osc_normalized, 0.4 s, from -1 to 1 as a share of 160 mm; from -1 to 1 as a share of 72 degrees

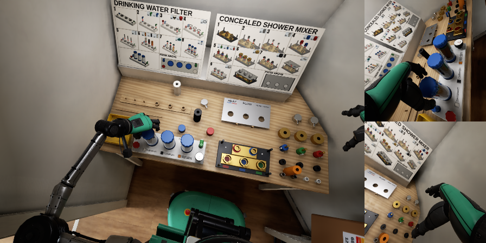R 512 -255 385, 0 0 -100, 100 0 0, 96, tips 15 -12 123, 21 106 124, 4 106 125, -13 107 122, -28 104 102. L 394 402 173, 0 1 -100, -70 71 0, 67, tips 15 -6 124, 24 -88 125, 6 -88 125, -10 -41 65, -22 -39 59. Base. Camera 204 191 1023, 30 9 -95, 25 -97 -1

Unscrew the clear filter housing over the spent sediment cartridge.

[0.000, 0.000, 0.000, 0.000, 0.000, 0.000, -1.00, 0.000, 0.000, 0.000, 0.000, 0.000, 0.000, 0.000, 0.000, 0.000, 0.000, 0.000, 0.000, 0.000, 0.000, 0.000, -0.004, -0.001, -0.001, 0.006, 0.000, -0.684, -0.39, 0.000, 0.000, 0.000, 0.000, 0.000, 0.000, 0.000, 0.000, 0.000, 0.000, 0.000, 0.000, 0.000, 0.000, 0.000, 0.000, 0.000, 0.000]
